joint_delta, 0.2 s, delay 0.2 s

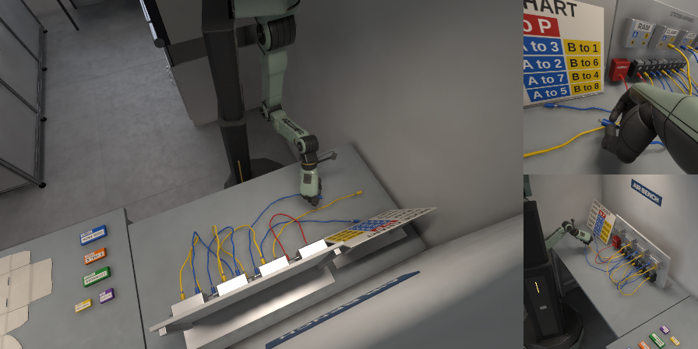R joints 70 -8 123 -10 -77 52, 232 -430 941, 37 -10 -92, -42 -90 -7, 0, tips 23 43 128, 25 69 131, 8 53 85, -13 49 75. Torso joints 739. Base. Camera -51 -854 1968, 4 48 -87, 99 -10 -1

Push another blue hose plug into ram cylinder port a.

R531582519413361571500t501509496i501491496m500500499r500500499 B500500500
